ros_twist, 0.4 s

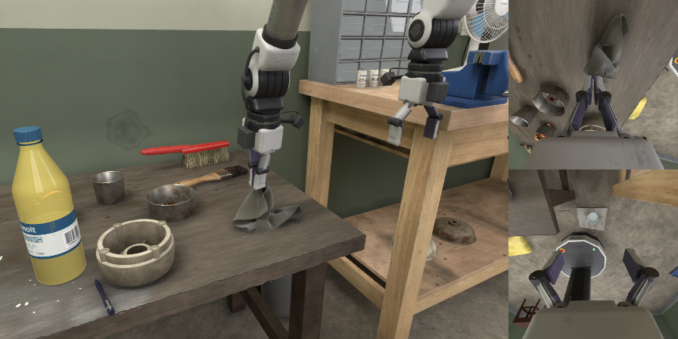R 530 -161 177, 0 0 -100, 0 -100 0, 96. L 645 149 99, 16 0 -99, -98 -14 -16, 3. Camera 58 449 386, 83 -41 -37, -44 -90 0

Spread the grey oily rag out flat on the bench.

right_twist: {linear: {x: 0.000, y: 0.000, z: 0.000}, angular: {x: 0.00, y: 0.00, z: 0.00}}
right_gripper: {position: 0.096}
left_twist: {linear: {x: 0.119, y: -0.001, z: -0.084}, angular: {x: 0.01, y: -0.17, z: 0.01}}
left_gripper: {position: 0.006}
